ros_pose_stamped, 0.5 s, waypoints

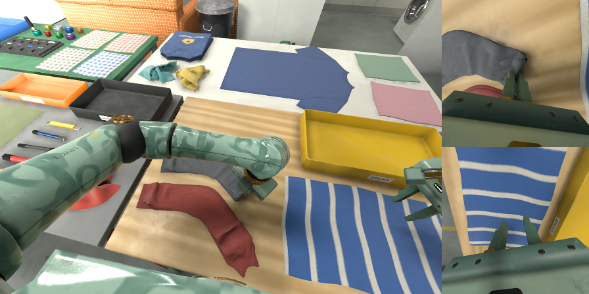R 354 -375 981, 0 0 -100, 95 31 0, 33. L 386 -17 881, 10 12 -99, -59 -79 -16, 6. Base. Head 10 52. Camera 127 13 1406, 61 11 -79, 17 -99 0
right_pose: {position: {x: 0.3537, y: -0.3747, z: 0.9814}, orientation: {x: 0.587, y: 0.809, z: 0.000, w: 0.001}}
right_gripper: {position: 0.0330}
left_pose: {position: {x: 0.3858, y: -0.0168, z: 0.8809}, orientation: {x: -0.945, y: 0.317, z: -0.027, w: 0.075}}
left_gripper: {position: 0.0061}
base: {forward: 0.0000, left: 0.0000, turn_left: 0.000}
head: {pan: 0.173, tilt: 0.907}

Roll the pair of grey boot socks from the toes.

right_pose: {position: {x: 0.3538, y: -0.3748, z: 0.9811}, orientation: {x: 0.588, y: 0.809, z: -0.001, w: 0.001}}
left_pose: {position: {x: 0.3933, y: -0.0058, z: 0.8926}, orientation: {x: -0.947, y: 0.317, z: 0.010, w: -0.043}}
left_gripper: {position: 0.0047}
base: {forward: 0.0002, left: 0.0000, turn_left: 0.000}
